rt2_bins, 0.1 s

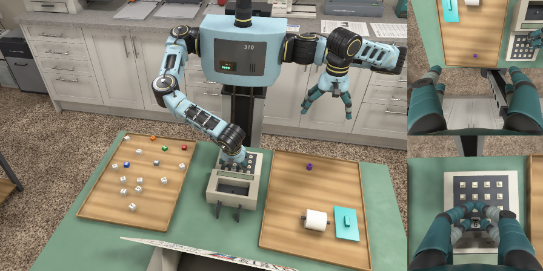R 406 40 60, -42 0 -91, 0 100 0, 0, tips 19 -7 131, 19 7 130, -19 16 131, -19 -15 131. L 357 314 300, 0 0 -100, 0 -100 0, 112, tips 19 66 131, 19 -66 131, -19 -66 131, -19 66 131. Base. Camera 1225 159 909, -73 -20 -66, -24 97 -4

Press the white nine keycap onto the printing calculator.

0 128 128 128 128 128 128 255 128 128 128 128 128 128 128 128 128 128 128 128 128 128 128 128 128 128 0 128 128 128 128 128 128 128 128 128 128 128 128 128 128 128
